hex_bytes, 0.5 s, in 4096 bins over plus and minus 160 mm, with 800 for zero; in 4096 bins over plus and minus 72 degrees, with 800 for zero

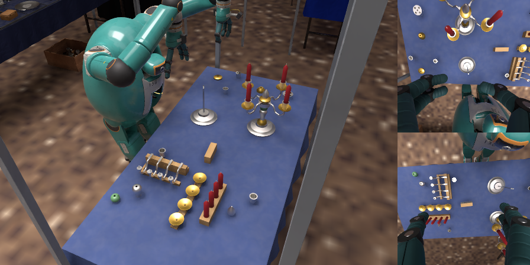R -97 663 1154, 0 100 0, 40 0 92, 126, tips 0 -75 146, 12 74 147, -12 74 147. L 95 675 1397, 0 100 0, -40 0 -91, 53, tips 0 36 133, 12 -35 134, -12 -35 134. Base. Camera 1883, -1 66 75, 100 2 0

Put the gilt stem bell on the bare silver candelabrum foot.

8008008008008008000008008008008008008008008008008447468E58147E7864933800800800800800800800800800800800800
